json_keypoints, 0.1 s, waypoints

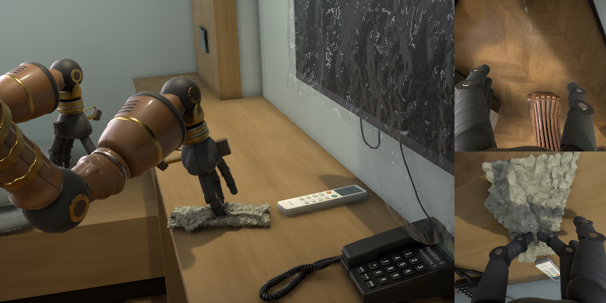R 651 -209 30, 13 -20 -97, 87 48 2, 2, tips 0 -3 144, 23 78 145, 0 16 146, -23 78 145. L 699 237 27, 0 0 -100, 0 -100 0, 126, tips 0 76 145, 23 -74 147, 0 -74 147, -23 -74 147. Camera -264 -888 516, 78 55 -31, 56 -83 -7
{"right": {"points": [635.3, -185.3, 146.3, 641.9, -214.3, 29.5, 660.8, -203.9, 30.0], "thumb": [0.0, -3.2, 144.5], "index": [23.0, 77.8, 145.3], "middle": [0.0, 16.1, 145.8], "ring": [-23.0, 77.6, 145.2]}, "left": {"points": [698.6, 237.1, 146.8, 698.6, 164.1, 26.8, 698.5, 310.2, 26.8], "thumb": [0.0, 75.8, 144.9], "index": [23.0, -74.1, 146.5], "middle": [0.0, -74.1, 146.5], "ring": [-23.0, -74.1, 146.5]}}

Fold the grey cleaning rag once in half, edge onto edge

{"right": {"points": [654.8, -174.6, 146.3, 661.9, -203.2, 29.5, 679.5, -193.6, 30.0], "thumb": [0.0, 22.5, 127.4], "index": [23.0, 77.4, 145.5], "middle": [0.0, -23.2, 122.2], "ring": [-23.0, 77.5, 145.3]}, "left": {"points": [698.6, 237.1, 146.7, 698.6, 164.1, 26.6, 698.6, 310.2, 26.7]}}
